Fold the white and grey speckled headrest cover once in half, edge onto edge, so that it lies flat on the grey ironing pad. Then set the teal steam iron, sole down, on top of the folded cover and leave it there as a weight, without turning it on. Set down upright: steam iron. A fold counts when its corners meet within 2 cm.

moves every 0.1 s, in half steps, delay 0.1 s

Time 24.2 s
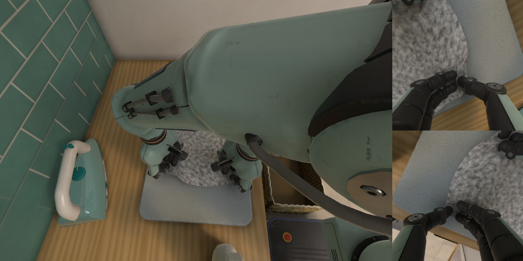C559 R518638298489599507464489593003t500479676i515505678m485504679e608560262 L470639305500600500452500412000t500511674i515490676m485488677e525516262

Rt500500501i500499500m500499500
Ri500499500
Rt500506498i500495498m500494498
Rt500515494i500488494m500488494
Rt500521490i500484492m500484491
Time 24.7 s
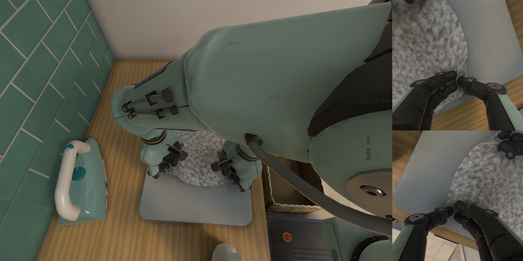C559 R517639298489599507464489593000t500483675i515500677m485500677e608560262 L470639305500600500452500412000t500511674i515490676m485488677e525516262

Rt500516492m500488493
hold
hold
Rm500491495
R500500500498500500500t500511496i500494497m500495497
R500500500496500500500t500503500i500507501m500508501
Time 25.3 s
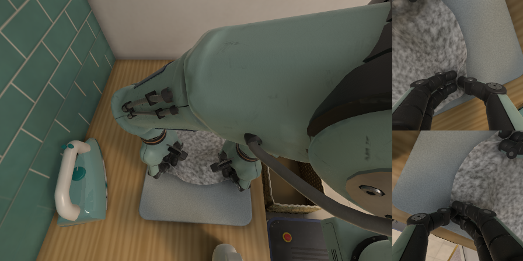C559 R517639298489599507464489593000t500488673i515497675m485496675e608560262 L470639305500600500452500412000t500511674i515490676m485488677e525516262

R500500502496500500500t500500503i500514503m500514503
R500500502496500500500t500494503i500514502m500514502
Rt500496503i500510502m500510502
R500502500496500498500t500493502i500508501m500509501
Rt500495502i500504501m500504501
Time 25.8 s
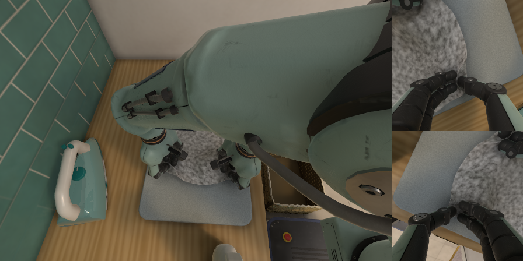C559 R517639298489599504464492593003t500486676i515512678m485512678e608563263 L470639305500600500452500412000t500511674i515490676m485488677e525516262

R500502500498500500500t500491501i500505500m500506500
Rt500493502i500502500m500502500
R502502500498500500500t500490502i500504500m500505500
Ri500502500m500502500
R500502498498500500500t500489501i500505500m500505500
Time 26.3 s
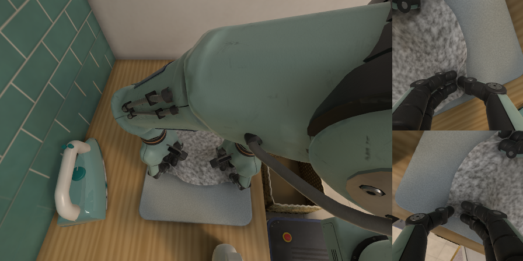C559 R517639298490599503464494593016t500479677i515518678m485518678e608564264 L470639305500600500452500412000t500511674i515490676m485488677e525516262

Rt500493501i500502500m500502500
Rt500491500i500505500m500505500
Ri500503500m500503500
R500504500498500500500t500491500i500506500m500506500
Rt500489500i500508500m500508500
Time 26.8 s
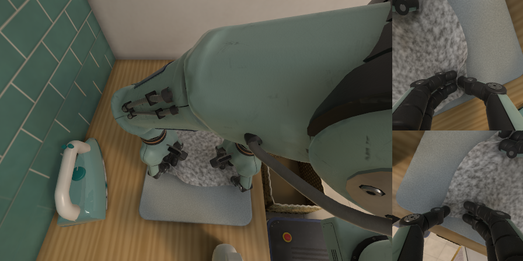C559 R517639298490599501464495593030t500471676i515523678m485523678e607565264 L470639305500600500452500412000t500511674i515490676m485488677e525516262

R500502500t500486500i500510500m500510500
Rt500484500i500511500m500511500
Rt500483500i500511500m500511501
Rt500483499i500512500m500512500
R500494498500502502500t500484499i500512500m500512500
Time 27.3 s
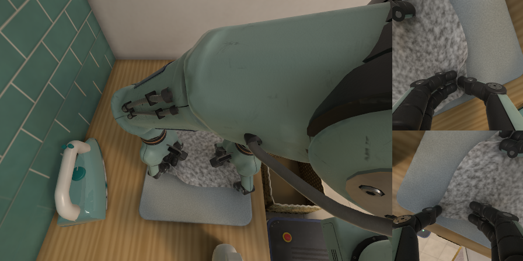C559 R517639298490599501464495593067t500450676i515539678m485538678e607565265 L470639305500600500452500412000t500511674i515490676m485488677e525516262

R498486494500506502500t500487499i500510500m500511500
R499480488498514502500t500499501
R498484480498524502500t500508501m500503500
R498492478498528502500t500510501
R500498478498526502500t500507501
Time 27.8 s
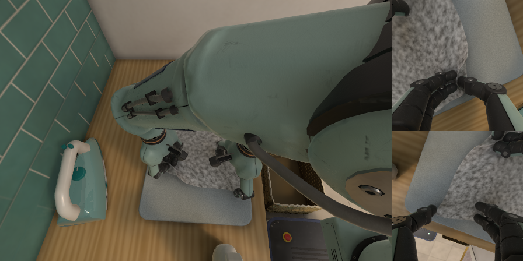C559 R517636294488599501479496598080t500446676i515548678m485548678e608559262 L470639305500600500452500412000t500511674i515490676m485488677e525516262

R501500488498516502500t500504500
R500500496t500502500
R500500500500502500500
hold
hold
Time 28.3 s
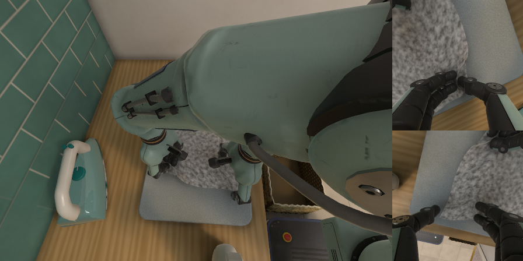C559 R517636292488599501486497599076t500450676i515548678m485548678e609557261 L470639305500600500452500412000t500511674i515490676m485488677e525516262

R500506504
R498512506502500500500
R498516506
R498512502502500500500
R500510502502500500500
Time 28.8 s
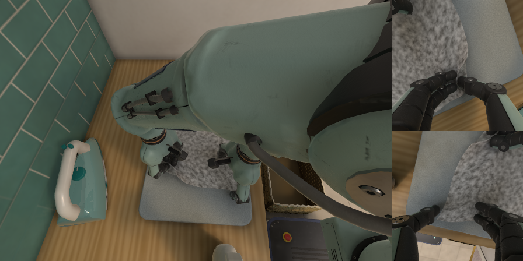C559 R517638293488599503486496599076t500450676i515548678m485548678e608559261 L470639305500600500452500412000t500511674i515490676m485488677e525516262

Rt500502500i500498500m500498500
R500502502
R500502506t500508499i500494499m500494499
R499502508t500516498i500488498m500489498
R499502508t500518497i500487498m500487498
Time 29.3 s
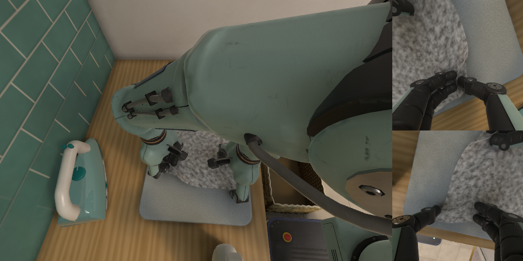C559 R517639294488599503486495599063t500457676i515542677m485543677e608559262 L470639305500600500452500412000t500511674i515490676m485488677e525516262

R499502508t500520496i500484498m500483498
R497500508t500514498i500487499m500487499
R497500508t500492503i500503502m500503502
R499500508t500490504i500505502m500505502
R500500506
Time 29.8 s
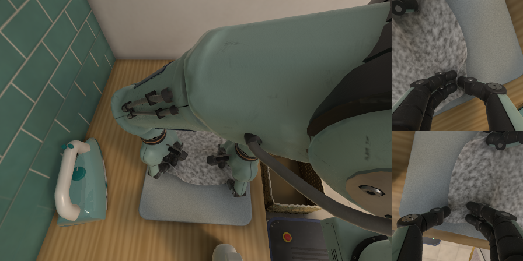C559 R516639296488599503486495599043t500467675i515533678m485532677e608562263 L470639305500600500452500412000t500511674i515490676m485488677e525516262

R500502506t500500501i500499501m500499501
R500502506t500502500i500498500m500498500
R499502508t500508498i500494499m500494499
R499502510502500500500t500516496i500488497m500489497
R499502510t500522493i500483495m500484495
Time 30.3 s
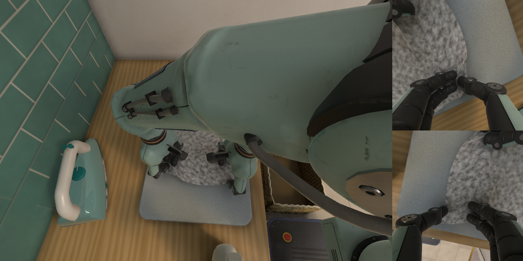C559 R516639298488599503486495599032t500473675i515528677m485528677e607564263 L470639305500600500452500412000t500511674i515490676m485488677e525516262

Rt500518494i500485496m500485496
Rt500509498i500492499m500491499
Rt500485506i500510504m500509504
Rt500481507i500514505m500513505
hold
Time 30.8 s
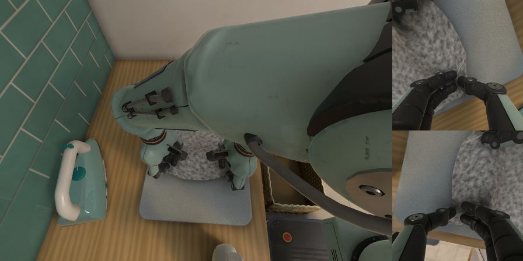C559 R516639299488599504486495599023t500477675i515523677m485522677e607564263 L470639305500600500452500412000t500511674i515490676m485488677e525516262

Rt500493502i500505501m500507502
Rt500496501m500505501
Rt500496501m500505501
Rt500496501
Rm500503500
Rt500497501
